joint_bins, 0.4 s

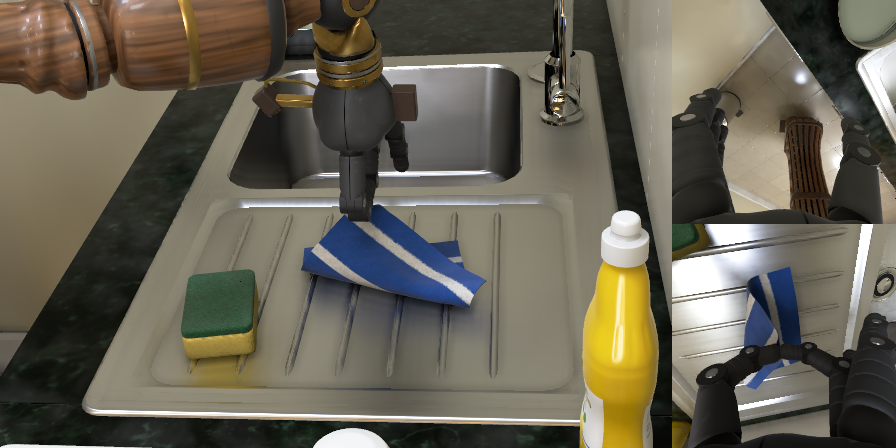R joints 17 28 69 32 -84 -52, 543 -460 69, 9 8 -99, 74 66 11, 0, tips 0 -12 129, 23 89 140, 0 2 131, -23 78 145. L joints 48 0 52 0 -100 90, 699 237 210, 0 0 -100, 0 -100 0, 126, tips 0 76 145, 23 -74 147, 0 -74 147, -23 -74 147. Torso joints 919. Camera 5 -1208 603, 48 71 -51, 79 -60 -10

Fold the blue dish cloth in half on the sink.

121 110 126 121 131 42 0 128 128 128 128 128 128 128 128 128 128 128 128 128 128 129 128 128 128 255 128 128 128 128 128 128 128 128 128 128 128 128 128
